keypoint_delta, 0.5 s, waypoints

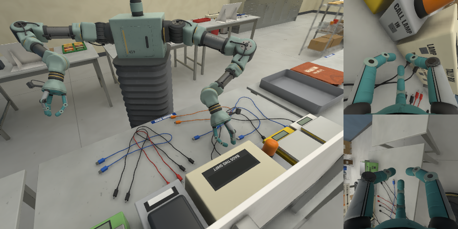R -560 446 585, -6 67 -74, 5 74 67, 27, tips 0 -21 146, 19 11 147, -18 11 147. L 241 589 508, 35 62 -71, 27 -79 -55, 26, tips 0 21 146, 18 -10 147, -19 -10 147. Base. Camera 670, -3 63 77, 100 4 0

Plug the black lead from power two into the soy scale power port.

R500500500 L697497637460520496466520513t500500500i501500500m500500500 B500500500
